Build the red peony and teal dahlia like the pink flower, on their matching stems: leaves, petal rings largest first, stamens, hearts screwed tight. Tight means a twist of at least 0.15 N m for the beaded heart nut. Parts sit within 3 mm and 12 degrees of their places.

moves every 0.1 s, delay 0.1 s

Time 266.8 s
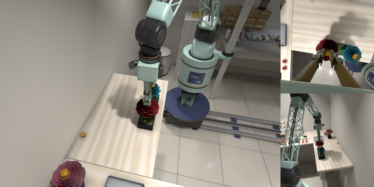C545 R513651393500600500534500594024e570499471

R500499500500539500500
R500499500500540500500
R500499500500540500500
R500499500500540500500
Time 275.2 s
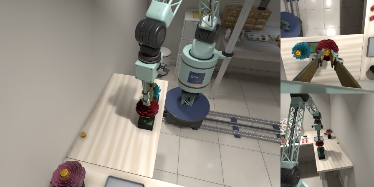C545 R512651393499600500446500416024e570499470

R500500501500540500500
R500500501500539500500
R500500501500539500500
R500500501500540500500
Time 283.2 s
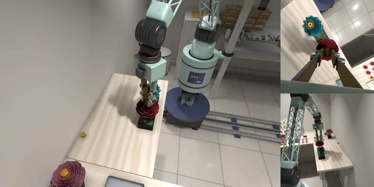C545 R512651392499600499561500421034e570499471

hold
hold
R500500500500500500486
hold
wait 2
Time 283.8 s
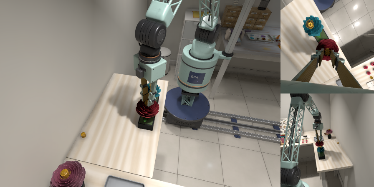C545 R512651392499600499562500421024e570499471

hold
hold
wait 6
R500500501500517500500
R500500501500534500500
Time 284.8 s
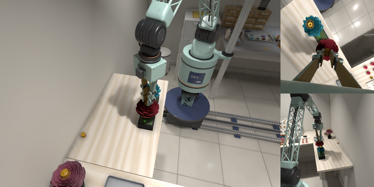C545 R512651392499600499559500419024e570498471

R500500501500540500500
R499500500500541500500
R499500500500541500500
R499500501501540500500
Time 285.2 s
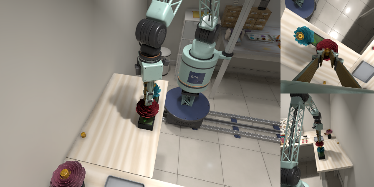C545 R512651393499600499503499400024e570498471

R500500501501540500500
R501500500500540500506
R500500500499539500505
R500500501499527500500
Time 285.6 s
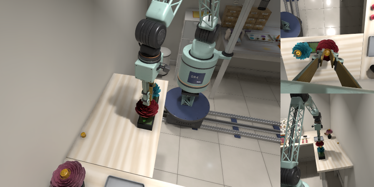C545 R512651393499600501446500416024e570499471

hold
hold
hold
hold
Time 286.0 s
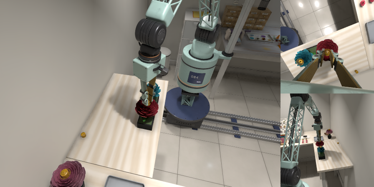C545 R512651393499600500433499426023e570498471

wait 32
R500501501501500499492
hold
R500500501500500500500
R499500502500500500490
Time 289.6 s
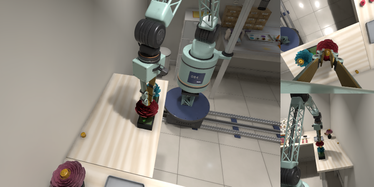C545 R511651393499600500433500426023e570499471

hold
hold
hold
hold
R500500502501506500500
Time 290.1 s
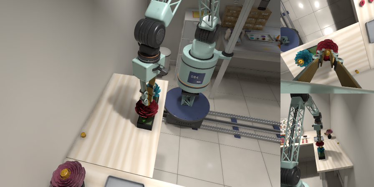C545 R511651393500600500433500426023e570499471

R499500502501513500500
R500500502500517500500
R501500502500516500500
R501500502501510500500
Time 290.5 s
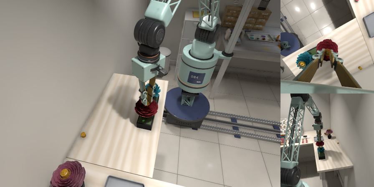C545 R511651394499600500420499440023e570498471

R501501501
hold
hold
hold
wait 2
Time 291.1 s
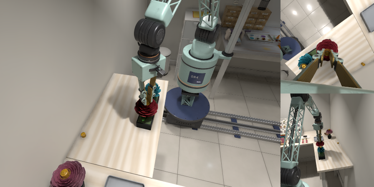C545 R511651394499600501417500444023e570499471

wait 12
R502501500500500500505
hold
R501501501500500499514
R501501501500500499509
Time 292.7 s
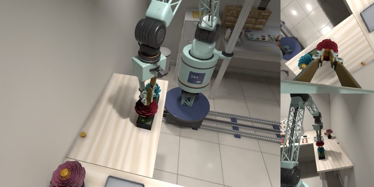C545 R511651394499600501417500444033e570499471

hold
hold
hold
hold
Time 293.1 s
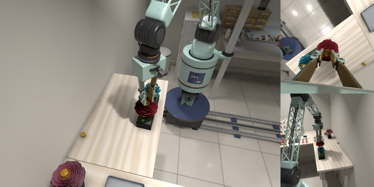C545 R511651394500600501417500444032e570499471

R500500500500500500506
hold
R500500499
hold
R500498500
R500492500
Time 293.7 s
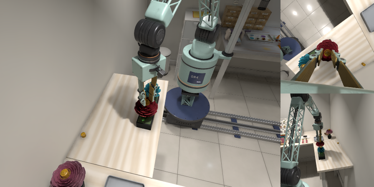C545 R511651394500600501417500444038e570499471

R500486500
R500486500
R500490500
R499495500
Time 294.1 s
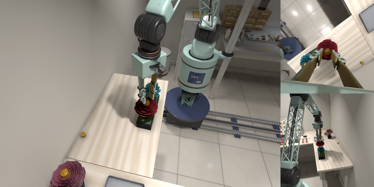C545 R511645394499600500417500444038e572497473

hold
hold
hold
R500500500500502500500
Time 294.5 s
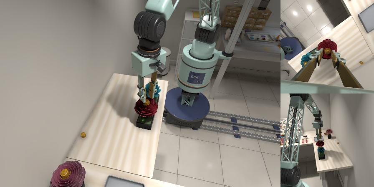C545 R511645394500600501417500444038e571497473

R499500499500505500500
R497500498499508500500
R494501498499512499500
R490501498499515499500
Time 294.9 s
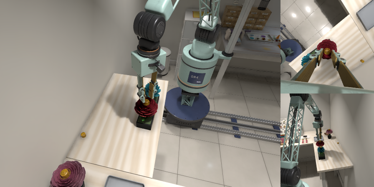C545 R510645393500600500412500452038e570497473

R486501497498516499500
R483500496498517500500
R480499495498518500500
R479500494498518500500
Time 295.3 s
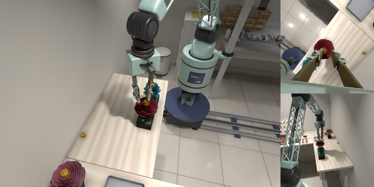C545 R504645392501600498403500476038e566499472

R479500495498517500500
R480500494498517501500
R480500494498517501500
R480500494498517501500
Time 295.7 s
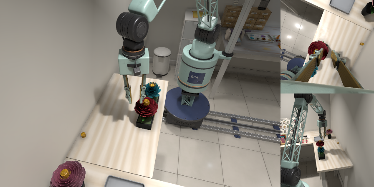C545 R495645389501600495400501503038e561502471

R479502494498517501500
R478501494498518501500
R478501495498518501500
R479500494498517502500
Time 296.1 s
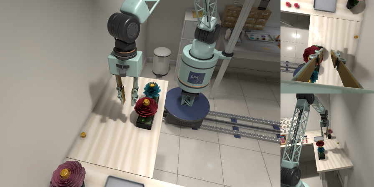C545 R486645387499600493405501530038e556506469

R480500494498517502500
R480500493498517502500
R479501494498517502500
R479502494499517502500
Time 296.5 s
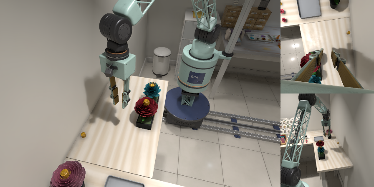C545 R477645384496600492416501554038e553509468

R479504495499518502500
R479507494498518502500
R479510495498517502500
R479513494499517502500
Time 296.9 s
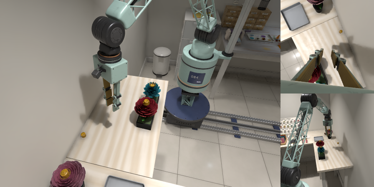C545 R468647381492599492433501575038e548514464

R479516493499517503500
R479515493499517503500
R480516494499517503500
R480518494499517503500
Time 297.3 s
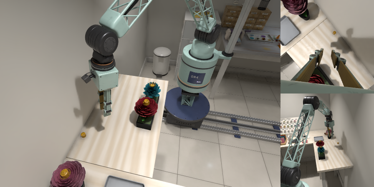C545 R459654378489599494455500589038e543521459

R480519494499518503500
R480518494499518503500
R481518494499517503500
R480517495499517503500
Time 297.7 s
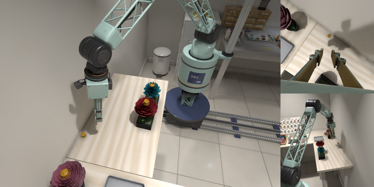C545 R451662375485599497481500598038e537530454

R480517495500517503500
R480517495500517503500
R480517494500516503500
R478517494500514503500
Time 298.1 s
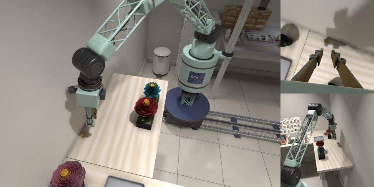C545 R442669373482598501508500600038e531541448

R479517494500511502500
R481516495499507502500
R483517496499504502500
R486517497
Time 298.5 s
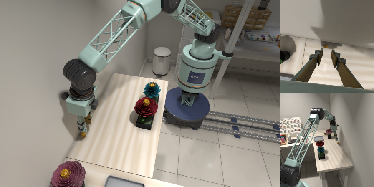C545 R433676370482598505523500597038e526552444

R488517497
R492514498
R495510498
R498507499
